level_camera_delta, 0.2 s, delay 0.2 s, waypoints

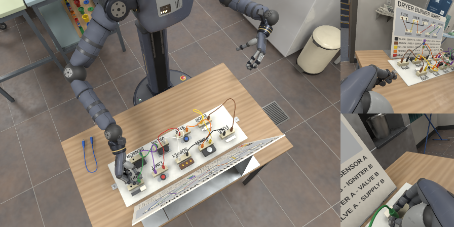R -182 1086 254, 73 57 -38, -52 10 -85, 2, tips 14 36 124, 16 60 126, 7 45 63, -10 43 56, -22 42 51. L 310 990 811, -76 59 -27, -27 9 96, 96, tips 15 12 123, 21 -106 124, 4 -106 125, -13 -107 122, -28 -104 102. Camera 1131, -4 89 46, 100 4 0

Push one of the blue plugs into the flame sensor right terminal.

R500499501499500500508t500494500i499505500m500499505r500498506l501498505 L500500501500500500500
